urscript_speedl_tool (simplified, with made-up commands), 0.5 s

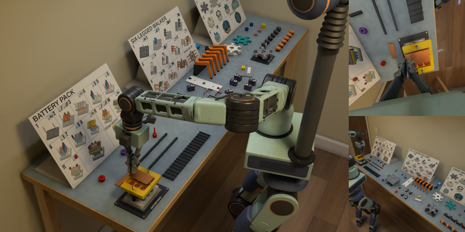R -136 1059 1076, -4 100 -3, 86 2 -51, 2. Base. Camera 1173, 0 61 79, 100 -1 0

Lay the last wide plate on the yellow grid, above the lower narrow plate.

speedl(in_tool([0.004, 0.004, 0.012, -0.01, 0.02, 0.00]), a=5)
rq_move(255)
set_base([0.000, 0.000, 0.000])
